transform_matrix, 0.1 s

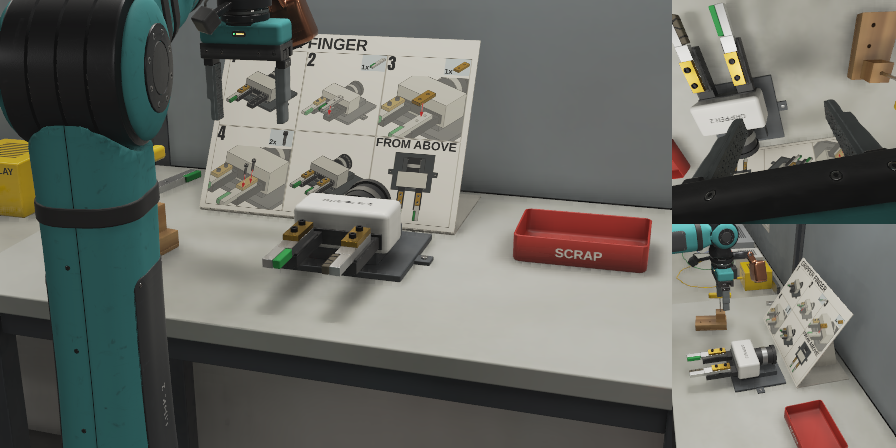R 598 63 218, 0 0 -100, 3 100 0, 81. Base. Camera -666 -395 536, 91 25 -34, 26 -97 -2
matrix: -0.999 0.032 -0.003 0.598 0.032 0.999 -0.002 0.063 0.003 -0.002 -1.000 0.218; gripper: 0.081
base: 0.000 0.000 0.000

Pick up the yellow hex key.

matrix: -0.993 0.116 -0.004 0.611 0.116 0.993 -0.002 0.133 0.004 -0.002 -1.000 0.213; gripper: 0.074
